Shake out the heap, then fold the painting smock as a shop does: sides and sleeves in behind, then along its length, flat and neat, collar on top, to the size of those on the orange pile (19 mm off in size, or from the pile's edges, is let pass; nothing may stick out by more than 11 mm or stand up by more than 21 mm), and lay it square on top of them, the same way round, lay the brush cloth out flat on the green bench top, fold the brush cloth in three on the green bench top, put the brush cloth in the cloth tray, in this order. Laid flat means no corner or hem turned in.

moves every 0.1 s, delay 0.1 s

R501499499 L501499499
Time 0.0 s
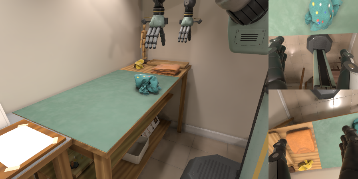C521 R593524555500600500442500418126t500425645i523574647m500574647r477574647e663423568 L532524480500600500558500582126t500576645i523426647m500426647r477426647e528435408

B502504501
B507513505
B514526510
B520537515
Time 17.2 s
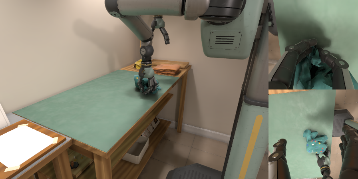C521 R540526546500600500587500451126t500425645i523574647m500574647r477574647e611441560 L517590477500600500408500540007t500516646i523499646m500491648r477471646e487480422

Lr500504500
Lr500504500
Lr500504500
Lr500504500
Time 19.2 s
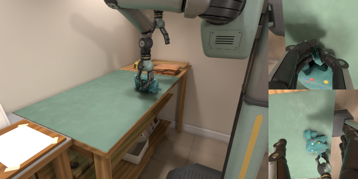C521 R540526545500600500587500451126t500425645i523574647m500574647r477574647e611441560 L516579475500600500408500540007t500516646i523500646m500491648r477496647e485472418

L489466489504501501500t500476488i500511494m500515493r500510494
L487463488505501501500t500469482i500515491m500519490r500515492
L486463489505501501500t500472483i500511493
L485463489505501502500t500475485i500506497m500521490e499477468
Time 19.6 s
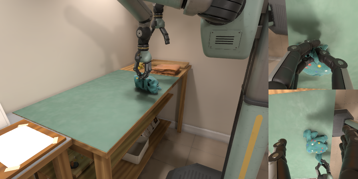C521 R540526546500600500587500451126t500425645i523574647m500574647r477574647e611441560 L511565472499600505409497541003t500510644i523509642m500490648r477502644e483463408

L485463488505500502500t500479487i500501500r500505498
L485462488505500502500
L486461488505501502500t500483489m500526489
L486462488505501502500r500502499
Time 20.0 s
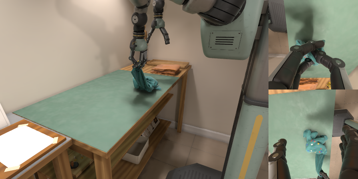C521 R540526546500600500587500451126t500425645i523574647m500574647r477574647e611441560 L504548468496599513409491541000t500503640i523514639m500486649r477509641e483453392

L485463489505501501500e505484469
L485463489505501501500
L486462489505501502500
L486461488505500502500
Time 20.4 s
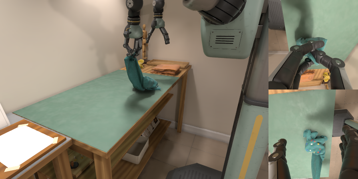C521 R540526545500600500587500452126t500425645i523574647m500574647r477574647e611441561 L497532463494598521410486542000t500502640i523514639m500485650r477509641e485446378

L486461489505500502500
L486462489505501502500t500484490
L486463489504501502500e511491477
L486462489505500502500e516486478
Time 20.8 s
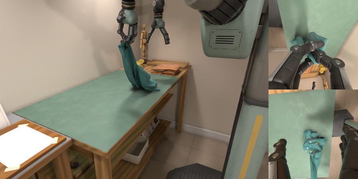C521 R540526545500600500587500451126t500425645i523574647m500574647r477574647e611441561 L491515459492595529411480541000t500501640i523514639m500485650r477509641e489443365

L488463490505500502500e516486479
L493475493
L498492497
hold
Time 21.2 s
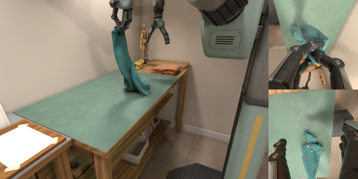C521 R540526545500600500587500451126t500425645i523574647m500574647r477574647e611441560 L486501455490593534412475541000t500501640i523514639m500485650r477509641e495438356

hold
hold
hold
hold
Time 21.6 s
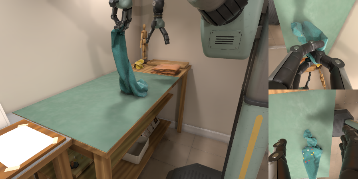C521 R540526545500600500587500451126t500425645i523574647m500574647r477574647e611441560 L485501455490594534412476541000t500501640i523514639m500485650r477509641e495438356

L502499499
hold
hold
hold
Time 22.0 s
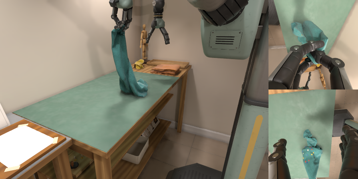C521 R540526545500600500587500451126t500425645i523574647m500574647r477574647e611441560 L486501455490593534412476541000t500501640i523514639m500485650r477509641e495438356

hold
hold
hold
hold
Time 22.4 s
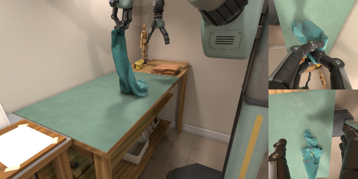C521 R540526545500600500587500451126t500425645i523574647m500574647r477574647e611441560 L486501455490593534412476541000t500501640i523514639m500485650r477509641e495438356

hold
hold
hold
hold
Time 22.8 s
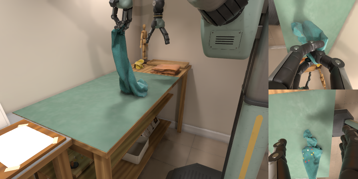C521 R540526545500600500587500451126t500425645i523574647m500574647r477574647e611441560 L486501455490593534412476541000t500501640i523514639m500485650r477509641e495438356

hold
hold
hold
hold
hold
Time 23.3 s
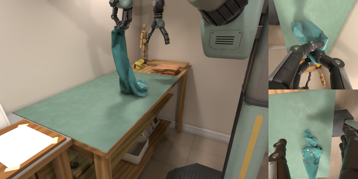C521 R540526545500600500587500451126t500425645i523574647m500574647r477574647e611441560 L486501455490593534412476541000t500501640i523514639m500485650r477509641e495438356

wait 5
R493513494t500503500i500497500m500497500r500497500
R484528490t500507500i500493500m500493500r500493500
R481534489t500510500i500490500m500490500r500490500
R481534490t500511500i500490500m500490500r500490500e472509498
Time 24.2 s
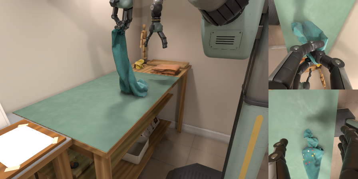C521 R536534543500600500587500452122t500429645i523568647m500568647r477568647e606443561 L486501455490593534412476540000t500501640i523514639m500485650r477509641e495438356

R483533489t500509499i500490499m500490499r500490499
R484533487t500507500i500490500m500490500r500490500
R483534487t500506500i500489500m500489500r500489500 L502499499501500500500
R481533488500499501500t500506500i500495500m500495500r500495500
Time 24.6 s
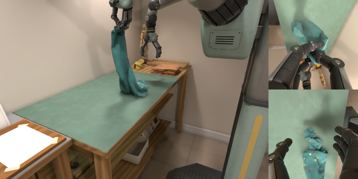C521 R527550538501600500587499451099t500440645i523556647m500556647r477556647e594448560 L486501455490593534412475540000t500501640i523514639m500485650r477509641e495438356

R481532489t500507500i500496500m500496500r500496500e472524497 L501499499
R483533489t500508500i500496500m500496500r500496500
R484533489t500499500i500498500m500498500r500498500
R485531490t500510500i500491500m500491500r500491500
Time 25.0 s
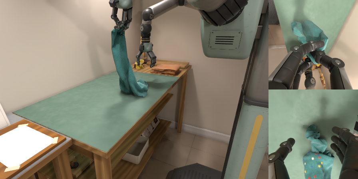C521 R519565533501600500588500452086t500447646i523550647m500550647r477550647e581457558 L486501455490593535412475540000t500501640i523514639m500485650r477509641e495438356

R491527494t500500499i500499500m500499500r500499500
R497524497t500503499
R501523499t500506500i500498500m500498500r500498500
R502523499t500501500i500501500m500501500r500501500
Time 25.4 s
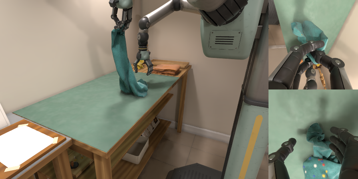C521 R515577531500600500588500452081t500449645i523547647m500547647r477547647e573465556 L486501455490593535412475540000t500501640i523514639m500485650r477509641e495438356

R501523499t500501500
R500524499
R501523499
R501519499
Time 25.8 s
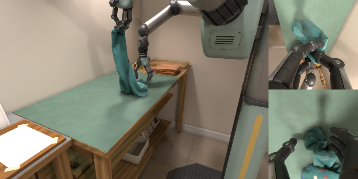C521 R515586531500600500588500452079t500451645i523547647m500547647r477547647e571472556 L486501455490593535412475540000t500501640i523514639m500485650r477509641e495438356

R501510499
R501503500
hold
hold
hold
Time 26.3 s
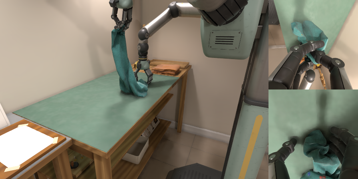C521 R515592531500600500588500452079t500451645i523547647m500547647r477547647e569476555 L486501455490593535412475540000t500501640i523514639m500485650r477509641e495438356

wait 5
Rt500501500i500499500m500499500r500499500
Rt500505500i500496500m500496500r500496500
Ri500495500m500495500r500495500
hold
Ri500495500m500495500r500495500
Rt500502500i500495500m500495500r500495500
Rt500502500i500495500m500495500r500495500
